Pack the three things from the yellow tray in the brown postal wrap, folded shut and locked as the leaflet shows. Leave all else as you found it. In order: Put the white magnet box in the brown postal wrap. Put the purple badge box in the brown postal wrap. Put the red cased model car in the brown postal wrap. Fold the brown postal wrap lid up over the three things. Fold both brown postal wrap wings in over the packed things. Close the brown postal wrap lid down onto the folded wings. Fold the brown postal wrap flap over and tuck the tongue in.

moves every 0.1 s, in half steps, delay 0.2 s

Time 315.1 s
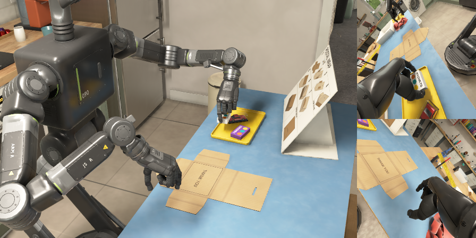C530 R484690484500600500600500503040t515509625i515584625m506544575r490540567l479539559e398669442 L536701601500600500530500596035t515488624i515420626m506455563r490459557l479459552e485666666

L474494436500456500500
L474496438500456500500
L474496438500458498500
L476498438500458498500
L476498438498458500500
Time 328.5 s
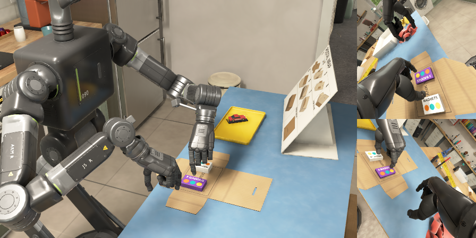C530 R484690483500600500600500503040t515509625i515584625m506544575r490540567l479539559e398669442 L509702527501600501522499598042t515492624i515414626m506457574r490460566l479461560e497680617

L531492566500458500500
L531492566500458500500t500503500i500497500
L531492568500458500500
L531492568500460500500t500502500i500497500
L531492566500460500500t500502500
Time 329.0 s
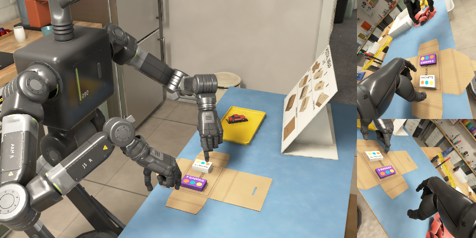C530 R484690483500600500600500503040t515509625i515584625m506544575r490540567l479539559e398669442 L517700543500600500487500599047t515496624i515411626m506457574r490460566l479461560e493681634

L531494565502458500500t500503500i500498500
L530494563502458500500i500498500
L532494562500458500500t500503500i500498500e479498540
L532494564500460500500i500498500e477498541
L531494565500460500500t500502500i500498500
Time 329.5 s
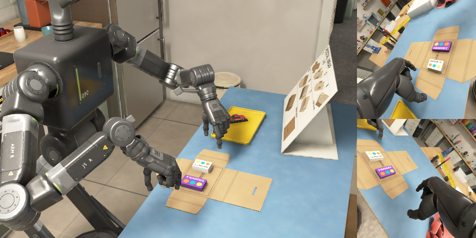C530 R484690483500600500600500503040t515509625i515584625m506544575r490540567l479539559e398669442 L525699559500600501453500588052t515499624i515408626m506457574r490460566l479461560e489680647

L531492566502460500500t500502500i500498500
L531494566502458500500t500502500i500498500
L531494565500458500500t500502500i500498500
L531494565500458500500t500502500i500498500
L531494565502460500500t500502500i500498500
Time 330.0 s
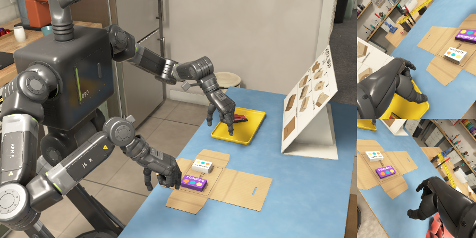C530 R484690483500600500600500503040t515509625i515584625m506544575r490540567l479539559e398669441 L532698576500600501425499566057t515502624i515404626m506457574r490460566l479461560e483678657

L531494565502460500500t500503500i500498500
L531494565502460500500t500502500
L531494565500458500500t500502500i500498500
L531494565500458500500
L531494565500458500500t500502500i500498500
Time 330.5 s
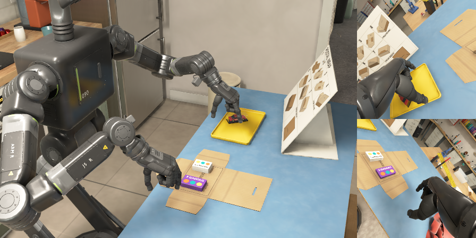C530 R484690483500600500600500503040t515509625i515584625m506544575r490540567l479539559e398669441 L539696592500600501407499537062t515506624i515401625m506457574r490460566l479461560e479675664

L532492564502458500500t500502500i500498500
L532494564502458500500t500502499i500498499
L532494564502458500500i500498499
L531492565500460500500t500502499i500497499
L530492563500460500500
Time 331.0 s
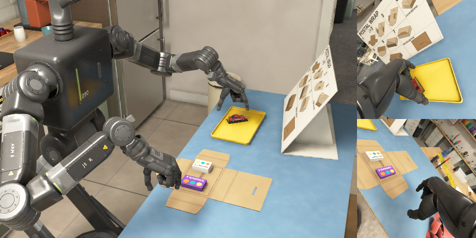C530 R484690483500600500600500503040t515509625i515584625m506544575r490540567l479539559e398669441 L547695608499600500400499502066t515509624i515398625m506457574r490460566l479461560e477674667

L521494544502472500500
L511496518502486500500t500501500
hold
hold
L498500499
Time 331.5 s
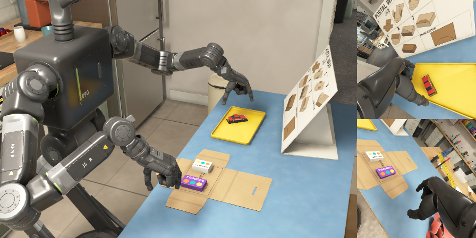C530 R484690484500600500600500503040t515509625i515584625m506544575r490540567l479539559e398669442 L552694619499600500402499478070t515511623i515395624m506457574r490460566l479461560e478673668

hold
hold
hold
L499528502
L500558506
L500570506
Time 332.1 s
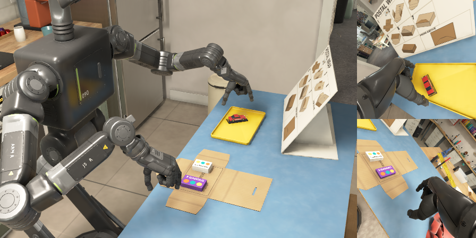C530 R484690483500600500600500503040t515509625i515584625m506544575r490540567l479539559e398669442 L552694619499600501402500478070t515511623i515395624m506457574r490460566l479461560e478673668

L501558504
L500550500
L498540499
L498524500
L500508500
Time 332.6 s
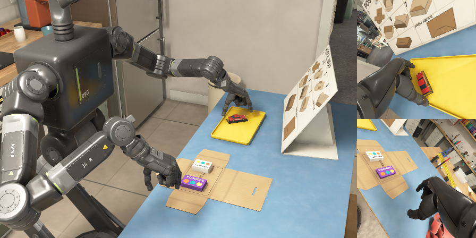C530 R484690484500600500600500503040t515509625i515584625m506544575r490540567l479539559e398669442 L552709620499600501402499478070t515511623i515395624m506457574r490460566l479461560e473677668

hold
Lt500496501i500505501
hold
Lt500494501i500506501
Lt500496501i500504501
